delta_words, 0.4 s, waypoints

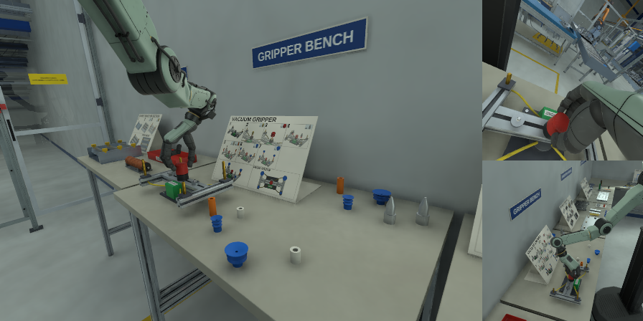R -236 223 833, 0 100 0, -90 0 -45, 40, tips 19 26 149, 31 86 150, 8 85 150, -13 49 79. Base. Camera 1193, -2 26 97, 100 7 0

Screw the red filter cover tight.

R right 0 cw 12 close 19t503530491i499486497m500487495r500500496 B500500500
